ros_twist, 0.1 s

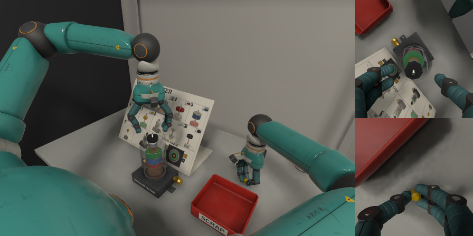R 563 -232 16, 1 1 -100, 71 71 1, 4, tips 0 -11 145, 12 10 146, -12 10 147. L 408 61 237, 0 0 -100, -69 72 0, 64, tips 0 41 145, 12 -39 147, -12 -40 147. Base. Camera 0 -261 563, 76 43 -50, 49 -87 0

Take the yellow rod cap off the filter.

right_twist: {linear: {x: 0.000, y: 0.000, z: 0.010}, angular: {x: 0.00, y: 0.00, z: 0.00}}
right_gripper: {position: 0.000}
right_thumb: {thumb_x: 0.000, thumb_y: -0.020, thumb_z: 0.010}
right_index: {index_x: 0.000, index_y: 0.023, index_z: 0.011}
right_middle: {middle_x: 0.000, middle_y: 0.020, middle_z: 0.010}
left_twist: {linear: {x: 0.013, y: 0.010, z: -0.052}, angular: {x: 0.09, y: -0.01, z: 0.44}}
left_gripper: {position: 0.055}
left_thumb: {thumb_x: 0.000, thumb_y: -0.010, thumb_z: 0.000}
left_index: {index_x: 0.000, index_y: 0.010, index_z: 0.000}
left_middle: {middle_x: 0.000, middle_y: 0.010, middle_z: 0.000}
cmd_vel: {linear: {x: 0.000, y: 0.000}, angular: {z: 0.00}}
